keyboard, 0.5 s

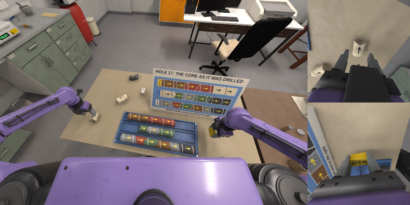R 354 608 164, 0 100 0, -7 0 -100, 46. L -425 618 288, 0 100 0, -100 0 3, 59. Base. Head 0 59. Camera 697, 0 86 52, 100 0 0

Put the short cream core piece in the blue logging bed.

R> x12 L> a1 f44 w1 z13
